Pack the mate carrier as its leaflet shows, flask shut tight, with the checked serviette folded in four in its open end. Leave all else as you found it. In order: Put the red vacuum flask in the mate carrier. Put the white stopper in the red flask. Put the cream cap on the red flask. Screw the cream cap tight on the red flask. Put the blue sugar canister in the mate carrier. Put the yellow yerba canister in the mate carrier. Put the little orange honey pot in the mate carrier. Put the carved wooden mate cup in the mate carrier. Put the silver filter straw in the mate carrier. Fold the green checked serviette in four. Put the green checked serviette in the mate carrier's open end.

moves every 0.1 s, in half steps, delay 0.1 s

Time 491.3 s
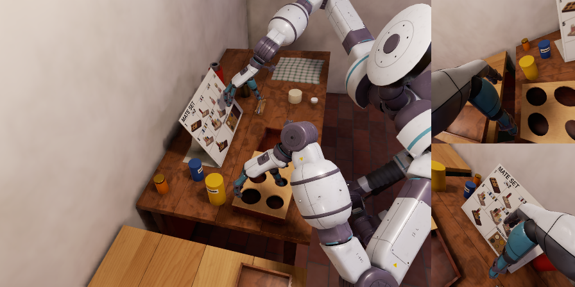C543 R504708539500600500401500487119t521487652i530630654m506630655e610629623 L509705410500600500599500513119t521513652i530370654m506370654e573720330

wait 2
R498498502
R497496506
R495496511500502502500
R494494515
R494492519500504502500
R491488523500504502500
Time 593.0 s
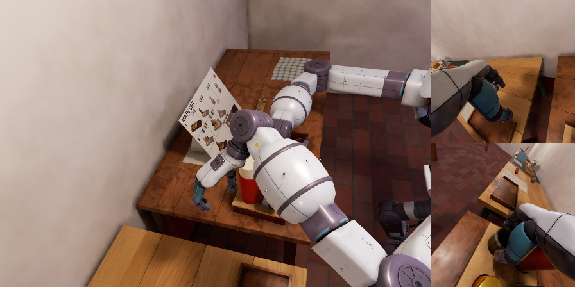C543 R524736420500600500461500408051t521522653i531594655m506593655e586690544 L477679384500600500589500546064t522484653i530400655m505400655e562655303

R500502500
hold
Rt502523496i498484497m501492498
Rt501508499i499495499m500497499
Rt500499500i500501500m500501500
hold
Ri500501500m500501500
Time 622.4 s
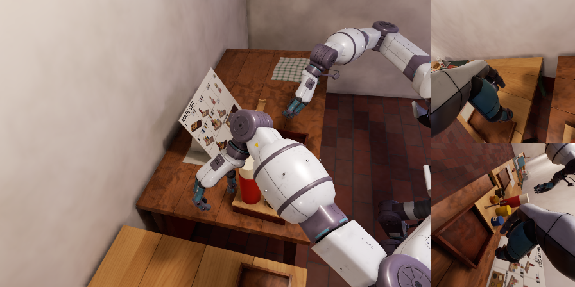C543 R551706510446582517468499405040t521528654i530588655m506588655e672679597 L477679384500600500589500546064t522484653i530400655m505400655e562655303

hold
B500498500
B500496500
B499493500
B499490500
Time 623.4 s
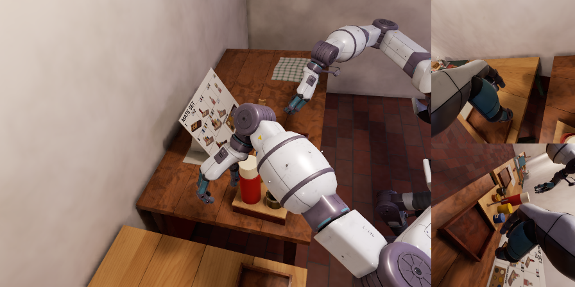C543 R554706517446582518468499405040t521528654i530588655m506588655e675679604 L480679391500600501589500546064t522484653i530400655m505400655e565655310

B498476500
B498474500
B498472500
B498470500
B497468500
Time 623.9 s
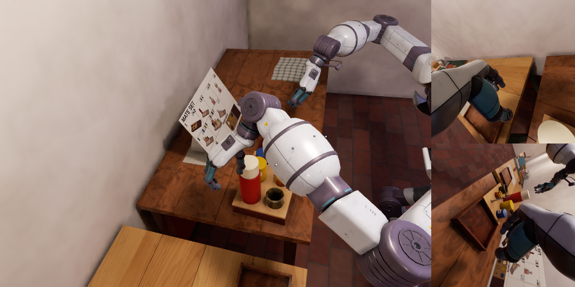C543 R559706529446582518468499405040t521528654i530588655m506588655e680679616 L485679403500600501589500546064t522484653i530400655m505400655e570655322

B497466500
B497465500
B497464500
B497463500
B497462500
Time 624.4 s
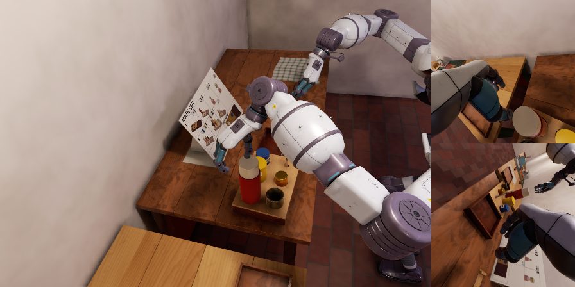C543 R567706546446582517468499405040t521528654i530588655m506588655e687679633 L492679420500600500589500546064t522484653i530400655m505400655e577655339

B496461500
B496460500
B497459500
B497459500
B496459500
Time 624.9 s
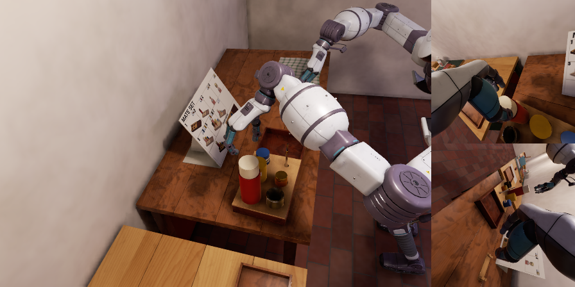C543 R575706565446582518468499405040t521528654i530588655m506588655e695679652 L501679439500600500589500546064t522484653i530400655m505400655e585655358

B496459500
B497459500
B497459500
B497460500
B496461500
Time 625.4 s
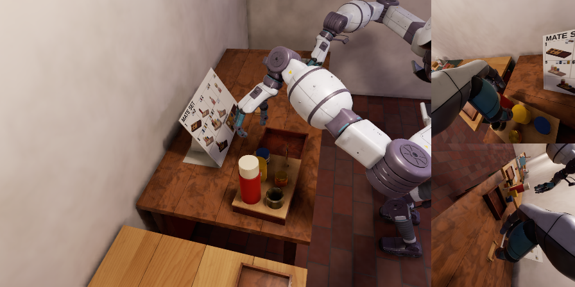C543 R584706585446582517468499405040t521528654i530588655m506588655e704679672 L509679460500600500589500546064t522484653i530400655m505400655e594655379

B496462500
B497463501
B497464501
B497465500
B497466499
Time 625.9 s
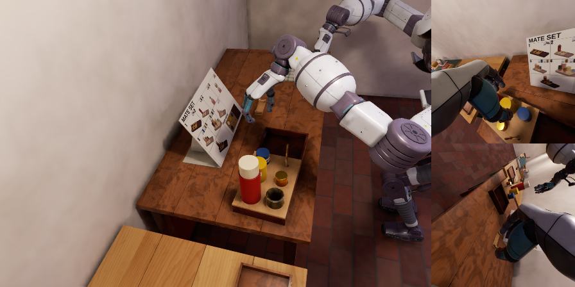C543 R592706604446582517468499405040t521528654i530588655m506588655e712679691 L517679478500600500588500547064t522484653i530400655m505400655e602655397

B497468500
B498470500
B498472500
B498474500
B498476500
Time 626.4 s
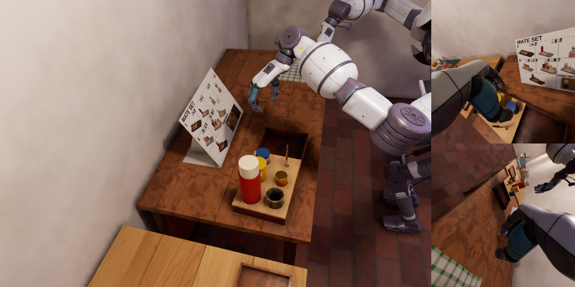C543 R598706619446582517468499405040t521528654i530588655m506588655e719679706 L524679494500600500589500547064t522484653i530400655m505400655e609655413

B498478500
B498481500
B498483500
B499486500
B499488500
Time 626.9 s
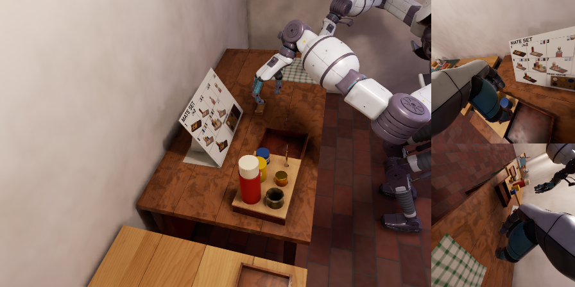C543 R603706630446582517468499405040t521528654i530588655m506588655e723679716 L528679504500600500589500547064t522484653i530400655m505400655e613655423

B499491500
B499493500
B500496500
hold
hold
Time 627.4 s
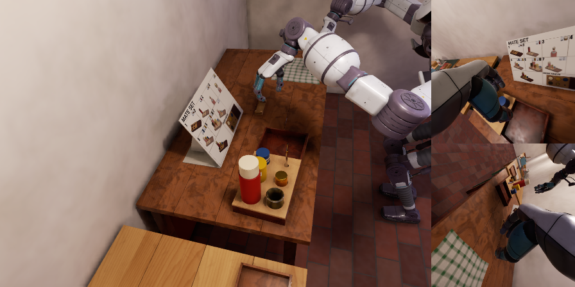C543 R605706634446582517468499405040t521528654i530588655m506588655e725679721 L530679508500600500589500547064t522484653i530400655m505400655e615655427

hold
hold
hold
hold
hold
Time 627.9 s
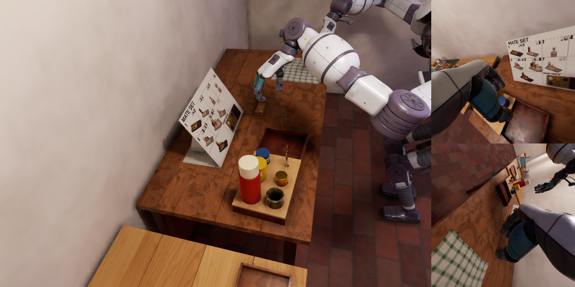C543 R604706634446582517468499405040t521528654i530588655m506588655e725679721 L530679508500600500589500547064t522484653i530400655m505400655e615655427

hold
R505510509497500494500t500501500i500499500m500499500 L506506517500506500500
R513524523496500486500 L515514541500514500500
R519538540493502479500 L522522568500522500500
R524548550491502473500 L528528585500528500500e484502520
